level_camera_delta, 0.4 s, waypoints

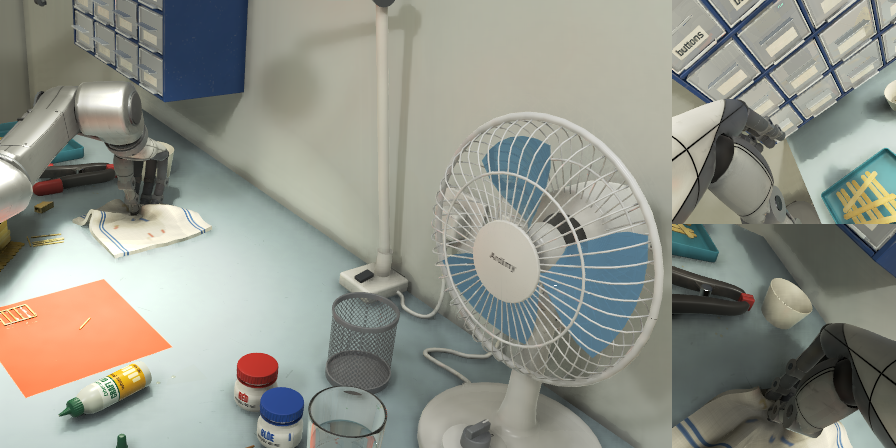R -274 599 1230, 0 100 2, 25 -2 97, 0, tips 16 38 135, 26 53 135, 9 55 136, -11 51 132. L -573 347 1517, 0 100 0, -79 0 -61, 104, tips 9 10 133, 25 -112 135, 7 -113 135, -11 -113 131. Camera 618, 4 44 90, 100 -9 0

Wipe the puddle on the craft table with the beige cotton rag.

R529501474500500500500t505540481i492478488m497486492r500500500 L500500500
